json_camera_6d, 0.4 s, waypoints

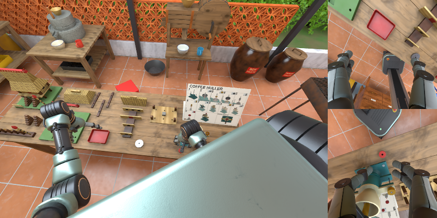R 118 215 778, 0 53 84, -94 -30 19, 44, tips 0 -31 145, 12 30 147, -12 30 146. L -429 133 709, 0 54 84, 90 -37 24, 126, tips 0 75 145, 12 -74 147, -12 -74 147. Base. Head -26 57. Camera 1680, 0 -54 -84
{"right": {"position": [0.118, 0.215, 0.778], "rotation": [-0.352, 0.790, -0.501, -0.936, -0.299, 0.186], "gripper": 0.044, "thumb": [0.000, -0.031, 0.145], "index": [0.012, 0.030, 0.147], "middle": [-0.012, 0.030, 0.146]}, "left": {"position": [-0.429, 0.133, 0.709], "rotation": [-0.436, -0.758, 0.486, 0.900, -0.367, 0.236], "gripper": 0.126, "thumb": [0.000, 0.075, 0.145], "index": [0.012, -0.074, 0.147], "middle": [-0.012, -0.074, 0.147]}, "base": [0.000, 0.000, 0.000], "head": [-0.452, 1.002]}

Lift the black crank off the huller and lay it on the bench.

{"right": {"position": [0.138, 0.152, 0.712], "rotation": [-0.253, 0.818, -0.516, -0.967, -0.216, 0.132], "gripper": 0.034, "thumb": [0.000, -0.023, 0.144], "index": [0.012, 0.024, 0.146], "middle": [-0.012, 0.024, 0.146]}, "left": {"position": [-0.429, 0.132, 0.709], "rotation": [-0.436, -0.758, 0.485, 0.900, -0.367, 0.237], "gripper": 0.126, "thumb": [0.000, 0.075, 0.145], "index": [0.012, -0.074, 0.147], "middle": [-0.012, -0.074, 0.147]}, "base": [0.000, 0.000, 0.000], "head": [-0.451, 1.002]}
